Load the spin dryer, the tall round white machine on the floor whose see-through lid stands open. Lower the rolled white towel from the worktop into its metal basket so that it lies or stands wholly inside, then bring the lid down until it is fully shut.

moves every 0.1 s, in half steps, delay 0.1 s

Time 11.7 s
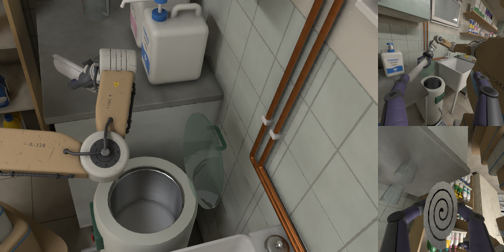C549 R447681442450568554441519421033t500469645i500518644e480651354 L351646449590508458459487410126t500575646i500426647e243669471

R579480437504480453500e502436461 L507500503
R579484437502480452500e497446464 Le475494482
R576498440498478454500e497456472
R571512443496478454500t500525491i500468484e496472477
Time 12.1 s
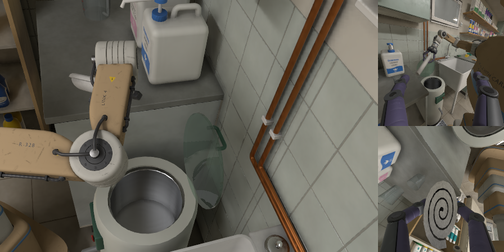C549 R463678428469581550463537415033t500469645i500518644e480638344 L351646449590508458459487410126t500575646i500426647e243669471

R566528451492478456500e496476481
R563546453486476457500e497478490
R558562456483474459500e498484497
R552576459480476458500e499494503
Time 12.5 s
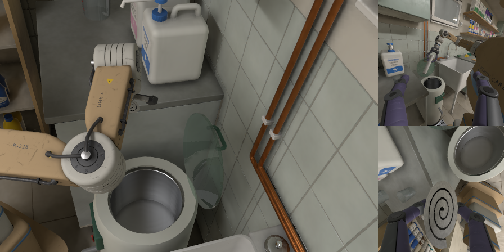C549 R476685417488591540490539408033t500469645i500518644e479634339 L351646449590508458459487410126t500575646i500426647e243669471

R550586463478476460500
R550592463476474461500
R547594465477476462500
R545596466477478462500
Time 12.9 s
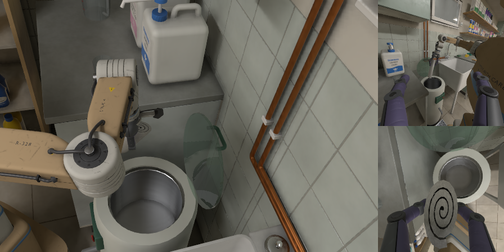C549 R486703408508597524516522404033t500469645i500518644e479635339 L351646449590508458459487410126t500575646i500426647e243669471

R541598471482480466500
R532600476485482472500
R525604483488486479500
R519606489491490485500
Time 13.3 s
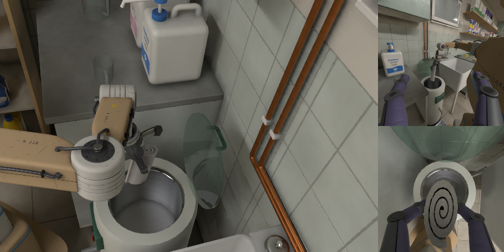C549 R494723401527595513533504406033t500469645i500518645e480640342 L351646449590508458459487410126t500575646i500426647e243669471

R512608493497494490500e500528528
R507612496500498496500
R503610501
R501614502
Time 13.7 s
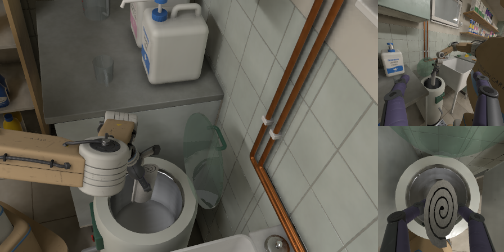C549 R496744400532594511536498407033t500469645i500518645e480647347 L351646449590508458459487410126t500575646i500426647e243669471

R499616503
R499612503t500525491i500468485
R499606503
R499600503
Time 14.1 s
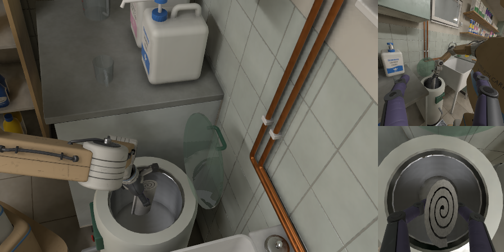C549 R497767400533594511536498407033t500470645i500519645e478658355 L351646449590508458459487410126t500575646i500426647e243669471

R499592503
R498584501
R498570501502500499500
R499560503
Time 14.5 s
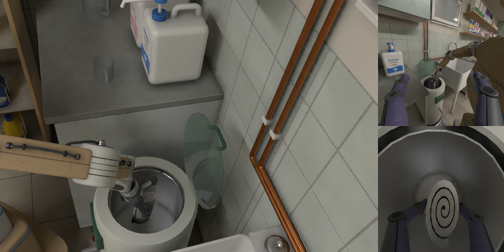C549 R497784400532594511537498407033t500470645i500519645e473670362 L351646449590508458459487410126t500575646i500426647e243669471

R499548503
R501536502
R501522502
hold
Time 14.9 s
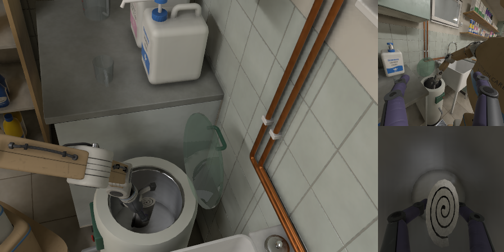C549 R496793400533594511537499407033t500470645i500519645e469678366 L351646449590508458459487410126t500575646i500426647e243669471

hold
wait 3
R502506499
hold
R503506501
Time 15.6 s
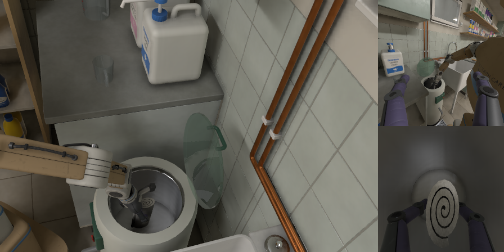C549 R496793400533594512537499407033t500470645i500519645e468679366 L351646449590508458459487410126t500575646i500426647e243669471

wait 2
R503506501
R503510501
R503514501
R504516502
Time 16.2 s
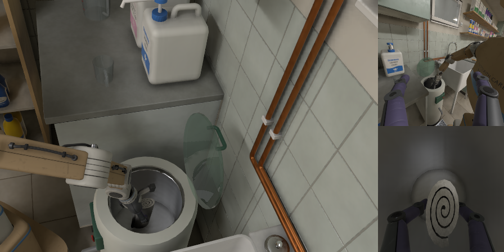C549 R496794400533594512537499407033t500470645i500519645e468679367 L351646449590508458459487410126t500575646i500426647e243669471

R504516502
R504516502
R503504501
hold
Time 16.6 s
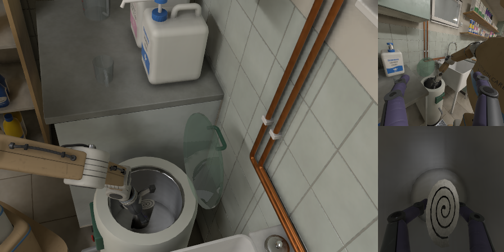C549 R496795400533594512537499407033t500470644i500519645e466681367 L351646449590508458459487410126t500575646i500426647e243669471

hold
hold
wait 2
R504504500t500522493i500470486
R504502500t500510497i500485495
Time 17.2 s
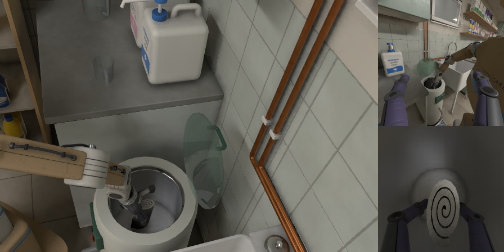C549 R496795400533594512537499407033t500470644i500519645e467681367 L351646449590508458459487410126t500575646i500426647e243669471

Rt500499500i500500501
R504498502t500498500i500502500
R501484502t500497500i500504499
R498466501t500488500i500518499
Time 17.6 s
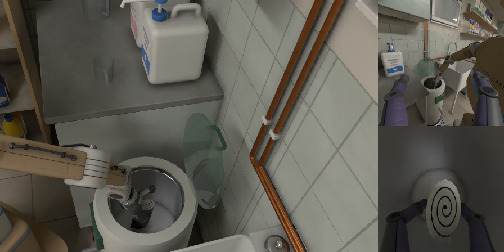C549 R496795399533594512537499407039t500467645i500522647e467680367 L351646449590508458459487410126t500575646i500426647e243669471

R497444499t500473500i500534499
R495424499t500464500i500548496
R493408497t500476500i500530499
R492398495t500492500i500511500
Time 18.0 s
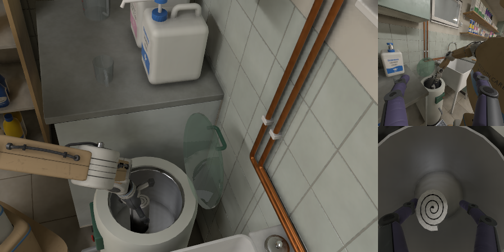C549 R495783399533593512537499407098t500440646i500554646e474670361 L351646449590508458459487410126t500575646i500426647e243669471

R497392499t500503501
R505392501499502498500i500497501
R520396507500502496500t500503500
R535396512502502492500
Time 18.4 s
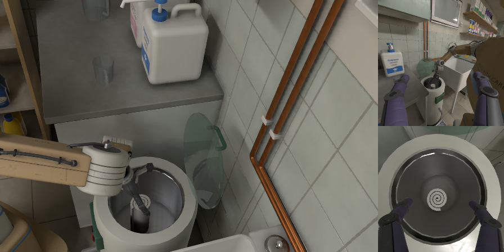C549 R493760399534593512536499407116t500433646i500566646e479656351 L351646449590508458459487410126t500575646i500426647e243669471

R548394518504504491500
R557394522503504489500
R562396521503504486500
R562396521503504486500
